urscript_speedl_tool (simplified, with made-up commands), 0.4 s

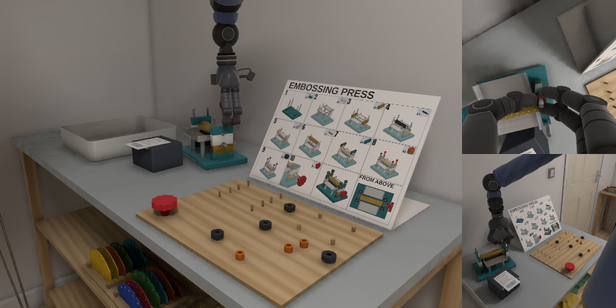R -5 262 1164, 4 100 -2, 19 -3 -98, 2, tips 0 -14 158, 15 11 160, -15 11 160. Base. Camera 389, 0 29 96, 100 0 0

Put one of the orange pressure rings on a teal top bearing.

speedl(in_tool([0.000, 0.000, 0.000, 0.00, 0.00, 0.00]), a=5)
rq_move(239)
set_thumb([0.000, -0.014, 0.002])
set_index([0.000, 0.018, 0.004])
set_middle([0.000, 0.012, 0.000])
set_base([0.000, 0.000, 0.000])
